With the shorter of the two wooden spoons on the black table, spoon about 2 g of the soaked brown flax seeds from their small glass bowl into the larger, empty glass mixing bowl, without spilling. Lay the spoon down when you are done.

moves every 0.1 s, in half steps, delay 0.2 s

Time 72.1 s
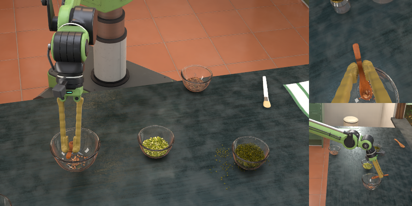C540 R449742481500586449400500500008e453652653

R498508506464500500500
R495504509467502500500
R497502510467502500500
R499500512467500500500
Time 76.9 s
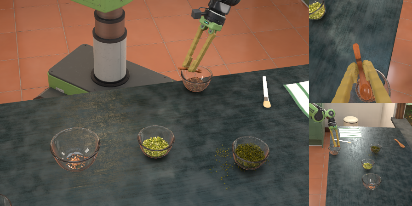C540 R530744578457581461433500575008e499609699

R497502500474502530500
R497508500474502530500
R497514500474500530500
R497516498475500529500
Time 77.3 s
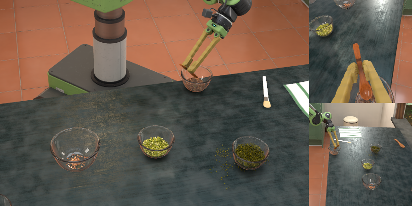C540 R529745578440560447434500575008e508615697

R496516499479500524500
R497518500489500514500
R500516503498502503500
R502512504505502494500
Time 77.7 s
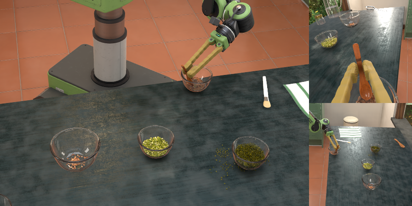C540 R529749577432540439433500574008e517624691

R503508505511500489500
R503504505514500485500
R503506505514500483500
R503508505515500481500
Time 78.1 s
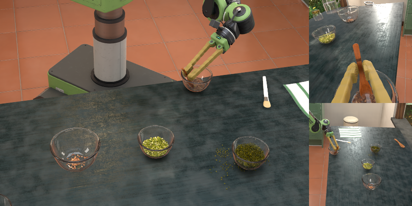C540 R530751578434549443434499575008e515623692

R503506505518500481500
R503506505516500482500
R503506505514500483500
R503506505515500481500
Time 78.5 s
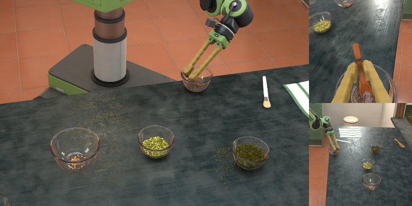C540 R531754579443565450434500575008e511618694

R503506505516498482500
R502504504518498481500
R500500503516500480500
R499496502516500480500
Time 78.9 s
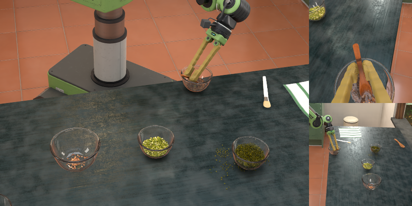C540 R532755580451576457434499575008e506615695

R500494500519500479500
R499494502521500476500
R499492502523500474500
R497492500524500473500
